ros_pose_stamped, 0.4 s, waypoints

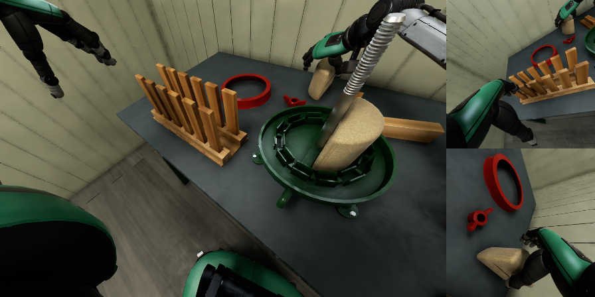R 819 -47 91, 50 -18 -85, 33 94 0, 86, tips 15 -4 125, 21 97 126, 4 97 125, -13 97 121, -28 98 106. L 378 402 275, 0 0 -100, -100 0 0, 96, tips 15 12 123, 21 -106 124, 4 -106 125, -13 -107 122, -28 -104 102. Base. Camera 216 35 384, 52 32 -79, 37 -92 -13
right_pose: {position: {x: 0.8188, y: -0.0474, z: 0.0912}, orientation: {x: 0.161, y: 0.948, z: -0.047, w: 0.272}}
right_gripper: {position: 0.0861}
right_thumb: {thumb_x: 0.0148, thumb_y: -0.0041, thumb_z: 0.1246}
right_index: {index_x: 0.0214, index_y: 0.0971, index_z: 0.1256}
right_middle: {middle_x: 0.0035, middle_y: 0.0970, middle_z: 0.1254}
right_ring: {ring_x: -0.0128, ring_y: 0.0973, ring_z: 0.1215}
right_little: {little_x: -0.0282, little_y: 0.0980, little_z: 0.1057}
left_pose: {position: {x: 0.3780, y: 0.4022, z: 0.2746}, orientation: {x: -0.707, y: 0.707, z: 0.001, w: 0.000}}
left_gripper: {position: 0.0960}
left_thumb: {thumb_x: 0.0150, thumb_y: 0.0120, thumb_z: 0.1231}
left_index: {index_x: 0.0211, index_y: -0.1056, index_z: 0.1242}
left_middle: {middle_x: 0.0040, middle_y: -0.1062, middle_z: 0.1253}
left_ring: {ring_x: -0.0126, ring_y: -0.1069, ring_z: 0.1215}
left_little: {little_x: -0.0282, little_y: -0.1044, little_z: 0.1022}
base: {forward: 0.0000, left: 0.0000, turn_left: 0.000}

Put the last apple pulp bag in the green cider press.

right_pose: {position: {x: 0.8219, y: -0.0482, z: 0.0763}, orientation: {x: 0.161, y: 0.948, z: -0.047, w: 0.272}}
right_thumb: {thumb_x: 0.0149, thumb_y: -0.0040, thumb_z: 0.1246}
right_index: {index_x: 0.0213, index_y: 0.0973, index_z: 0.1256}
right_middle: {middle_x: 0.0036, middle_y: 0.0972, middle_z: 0.1254}
right_ring: {ring_x: -0.0128, ring_y: 0.0975, ring_z: 0.1215}
right_little: {little_x: -0.0282, little_y: 0.0982, little_z: 0.1060}
left_pose: {position: {x: 0.3782, y: 0.4021, z: 0.2747}, orientation: {x: -0.707, y: 0.707, z: 0.001, w: 0.000}}
base: {forward: 0.0001, left: 0.0002, turn_left: 0.001}
